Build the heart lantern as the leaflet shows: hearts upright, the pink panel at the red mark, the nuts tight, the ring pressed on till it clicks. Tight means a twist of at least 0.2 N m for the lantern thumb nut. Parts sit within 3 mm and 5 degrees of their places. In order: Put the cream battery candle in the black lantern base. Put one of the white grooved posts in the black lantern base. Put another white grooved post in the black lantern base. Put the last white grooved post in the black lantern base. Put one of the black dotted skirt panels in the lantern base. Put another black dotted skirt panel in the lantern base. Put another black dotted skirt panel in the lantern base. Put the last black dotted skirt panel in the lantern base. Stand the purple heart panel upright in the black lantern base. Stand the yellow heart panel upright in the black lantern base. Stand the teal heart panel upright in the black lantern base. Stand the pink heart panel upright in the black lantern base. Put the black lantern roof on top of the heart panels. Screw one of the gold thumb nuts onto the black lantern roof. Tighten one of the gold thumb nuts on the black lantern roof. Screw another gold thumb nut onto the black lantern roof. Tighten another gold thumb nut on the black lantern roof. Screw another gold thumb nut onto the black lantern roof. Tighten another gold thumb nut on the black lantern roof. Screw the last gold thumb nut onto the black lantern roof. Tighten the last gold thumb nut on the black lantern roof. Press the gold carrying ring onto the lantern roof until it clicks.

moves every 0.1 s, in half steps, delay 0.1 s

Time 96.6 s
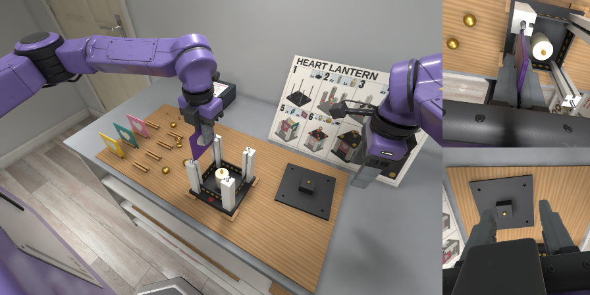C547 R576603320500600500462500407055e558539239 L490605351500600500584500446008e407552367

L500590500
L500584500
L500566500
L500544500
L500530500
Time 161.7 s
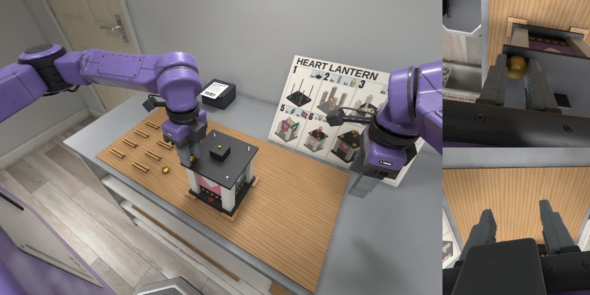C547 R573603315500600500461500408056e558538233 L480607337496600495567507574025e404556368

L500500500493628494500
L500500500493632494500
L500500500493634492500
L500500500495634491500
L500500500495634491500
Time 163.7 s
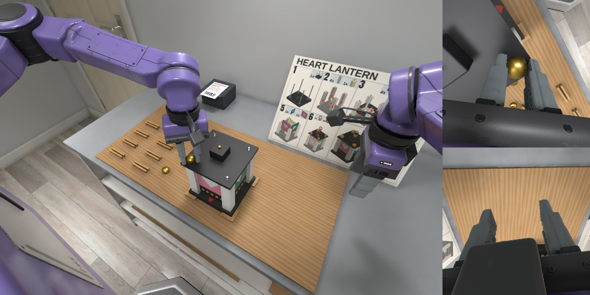C547 R573603315500600500461500408056e558538233 L480607337496600495400495499025e404537365

L500500500493634494500
L500500500493634494500
L500498500493634492500
L498498501495606493500
L498498501497564497500
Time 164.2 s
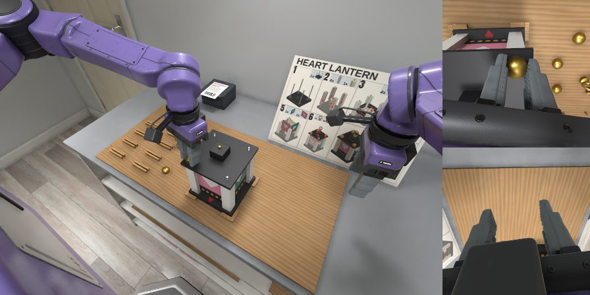C547 R573603315500600500461500408056e558538233 L480607337495600495436501577024e405534364

hold
hold
hold
L500500500499500498515
L500500500499500498513
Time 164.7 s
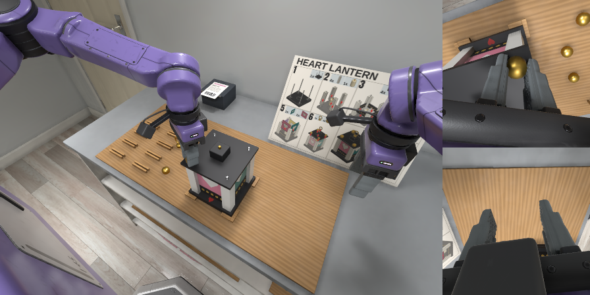C547 R573603315500600500461500408056e558538233 L481607337495600495452502587032e405533364

hold
L497500499501472502500e499508503
L499500498501430504500
L500500500505390507500
L500500500505372507500
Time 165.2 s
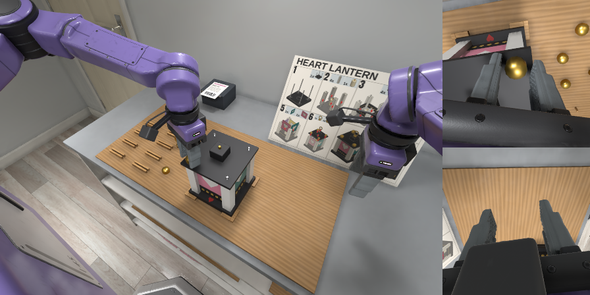C547 R573603315500600500461500408056e558538233 L480607337496600495426500568036e404535365

L498500501507366506500
L500500500507366506500
L500498500507366506500
L500498500505366507500e500518504
L500500500505366507500
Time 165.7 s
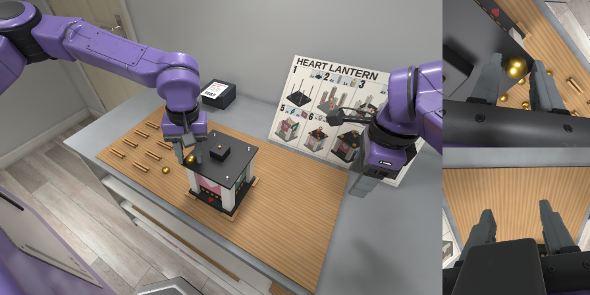C547 R573603315500600500461500408056e558538233 L480607337496600495403494475036e404537365

L500500500507366506500
L500500500507366508500
L498500501507366508500
L499500498507366506500
L500500500507366506500e496524506
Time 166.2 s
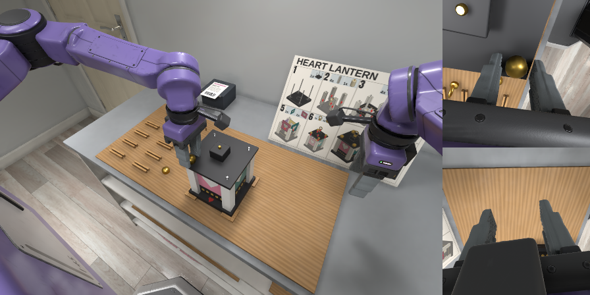C547 R573603315500600500461500408056e558538233 L480607337495600495469494405036e404541366

L500500500507366506500
L500500500507366506500
L500500500507366506500
L499500498507366506500
L500500500505366507500
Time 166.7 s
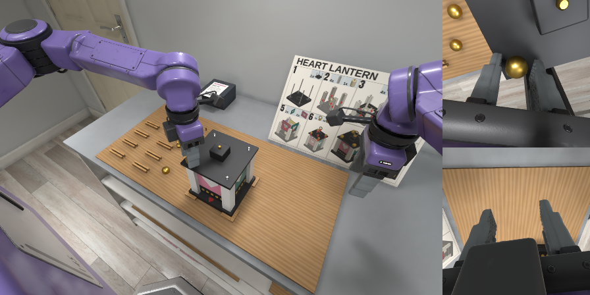C547 R573603315500600500461500408056e558538233 L480607337496600495555498416036e404545367

L499500498505366507500
L498500501505366509500
L498500501507366508500
L500500500507366508500e503532501
L500500500507366506500
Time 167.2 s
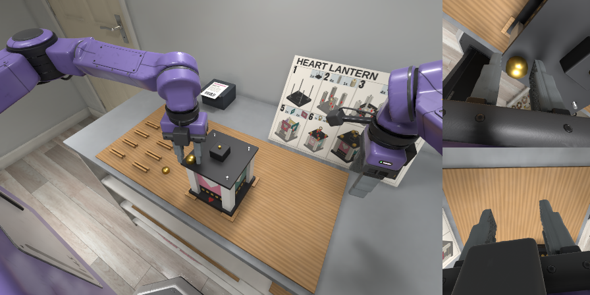C547 R573603315500600500461500408056e558538233 L480607338496600495599505511036e403550368

L499500498507366506500
L500500500507366506500
L500500500505366509500
L500500500505366507500
L500500500505394507500
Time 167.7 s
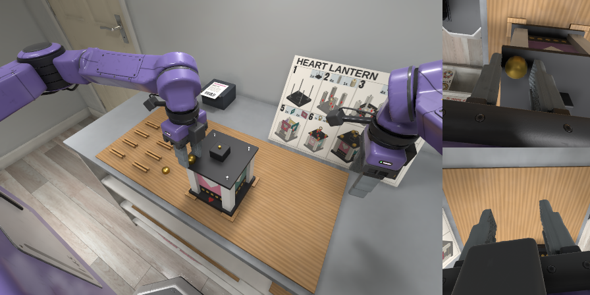C547 R573603315500600500461500408056e558538233 L480607337495600495553507584036e404556368

L500500500503436503500
L500500500
L499500498500494500464
hold
hold
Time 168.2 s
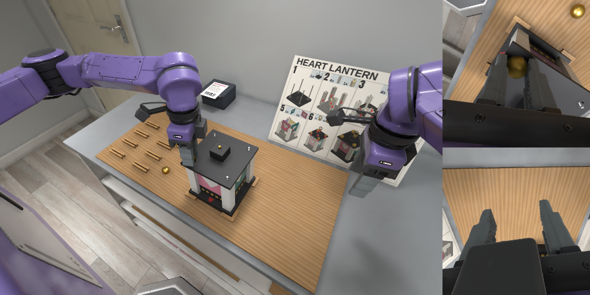C547 R573603315500600500461500408056e558538233 L480607337496600495518506598024e404559367

hold
L500500500500502500500
L500500500499528498500
L500500500497572497500
L500500500493610494500
L500500500493628494500
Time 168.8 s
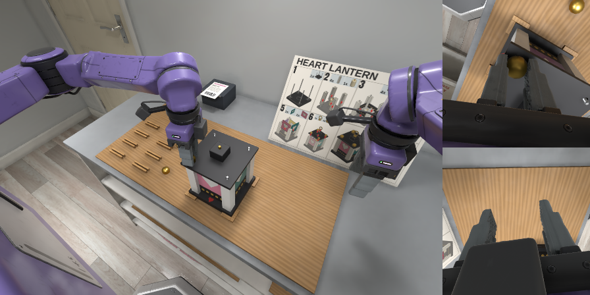C547 R573603315500600500461500408056e558538233 L480607337495600495532506595024e404558367

L500500500492632495500
L500500500493634494500
L500500500493634494500
L498500501493634494500
L498500501493634494500
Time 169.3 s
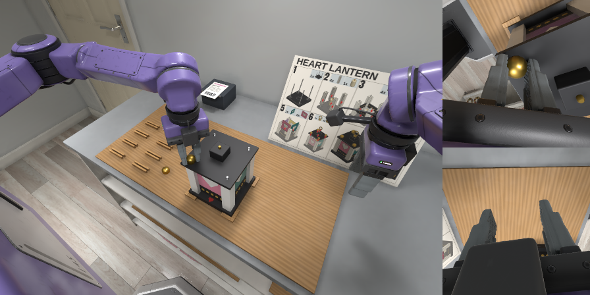C547 R573603315500600500461500408056e558538233 L480607337496600495596506527024e404551368

L500500500493634494500
L500500500493634492500
L500500500493634492500
L500500500493634492500e497486499
L500500500493634492500
